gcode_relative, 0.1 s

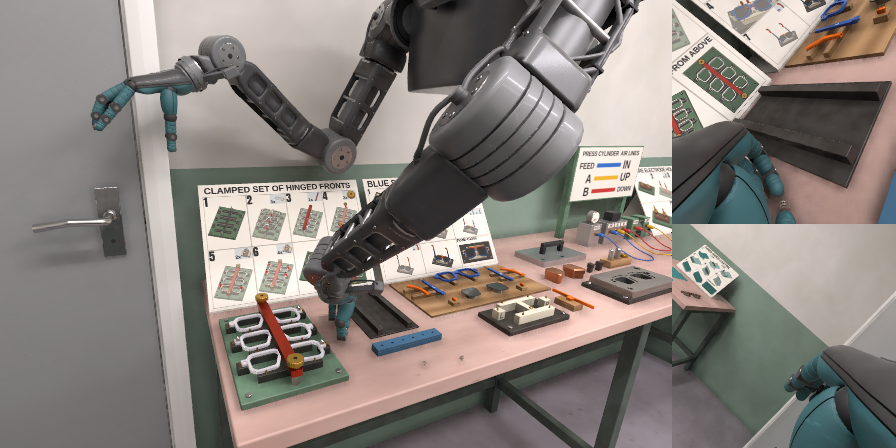R 603 -164 389, 34 2 -94, 91 25 33, 96, tips 15 -12 123, 21 106 124, 4 106 125, -13 107 122. L 252 -20 -3, 0 0 -100, 53 85 0, 7, tips 18 -31 106, 18 -63 108, 6 -43 74, -10 -41 66. Base. Camera 537 586 422, -38 -88 -27, -92 39 3

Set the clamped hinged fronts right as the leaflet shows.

T2 G91 G1 X0.0 Y0.0 Z0.0 A0.0 B0.0 C0.0 S5.7
T2 M100 (thumb) 0.0 -2.0 -0.8
T2 M100 (index) 0.0 2.5 0.0
